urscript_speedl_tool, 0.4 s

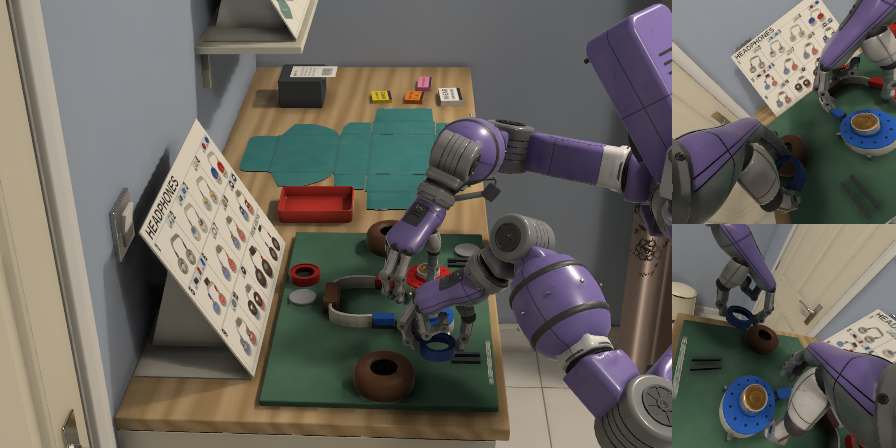R 102 902 1417, -3 100 -3, -73 -5 -68, 67, tips 15 6 125, 24 88 126, 6 88 125, -10 40 66. L 127 896 1248, -5 100 1, 99 5 -15, 47, tips 15 -15 124, 24 -76 125, 6 -77 125, -10 -43 56. Base. Camera 988, -1 48 87, 100 3 0

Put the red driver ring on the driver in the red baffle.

speedl(in_tool([-0.148, 0.017, -0.007, 0.00, 0.00, 0.04]), a=5) # right
rq_move(77) # right
set_thumb([0.000, 0.000, 0.000]) # right
set_index([0.000, 0.000, 0.000]) # right
set_middle([0.000, 0.000, 0.000]) # right
set_ring([0.000, 0.000, 0.000]) # right
speedl(in_tool([0.093, -0.016, 0.001, 0.00, -0.03, -0.44]), a=5) # left
rq_move(170) # left
set_thumb([0.000, 0.000, 0.000]) # left
set_index([0.000, 0.000, 0.000]) # left
set_middle([0.000, 0.000, 0.000]) # left
set_ring([0.000, 0.000, 0.000]) # left
set_base([0.000, 0.000, 0.000])
